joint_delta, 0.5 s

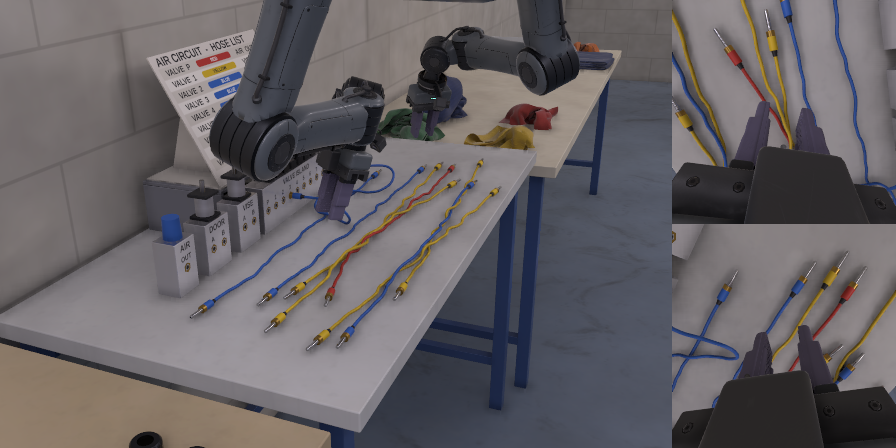R joints -10 17 33 94 -49 -66 56, 383 -529 135, 29 -18 -94, -56 -83 -1, 29. L joints 18 19 -87 106 29 -104 130, 249 28 135, 19 24 -95, 95 -29 11, 29. Torso joints 692. Base. Camera -523 1018 625, 56 -73 -38, -80 -60 -3

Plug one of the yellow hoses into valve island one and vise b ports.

R538541467403668484554500 L392512669407576528450500 B500500500
